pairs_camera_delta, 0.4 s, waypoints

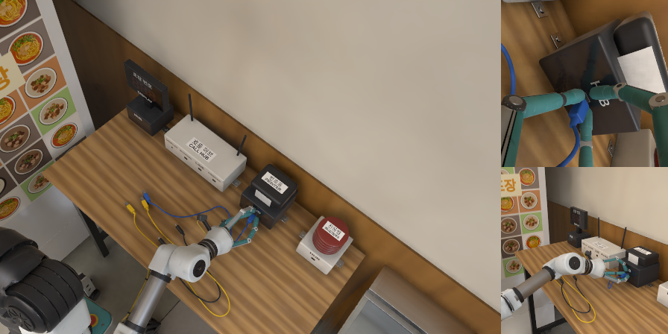R 2 147 1412, 56 -37 74, 81 8 -58, 13, tips 0 -6 201, 12 7 199, -15 11 203. Base. Camera 1335, 10 -50 -86

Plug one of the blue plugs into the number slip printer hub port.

position x=+1 y=-3 z=+3 rotation rx=+0.2 ry=+0.0 rz=+0.0 grip=-13 thumb thumb_x=+0 thumb_y=+7 thumb_z=-3 index index_x=+0 index_y=+0 index_z=+0 middle middle_x=+11 middle_y=-10 middle_z=-4 | base forward=+0 left=+0 turn_left=+0.0
